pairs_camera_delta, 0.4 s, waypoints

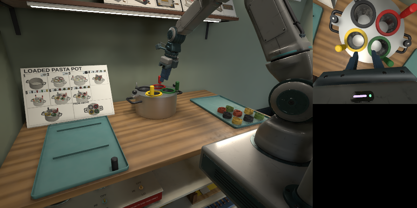R 42 -137 882, -23 83 51, 55 -32 77, 37. Base. Camera 1308, 2 -92 -38

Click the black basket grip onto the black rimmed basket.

position x=-18 y=+60 z=-130 rotation rx=+2.0 ry=-24.0 rz=-8.0 | base forward=+0 left=+0 turn_left=+0.0
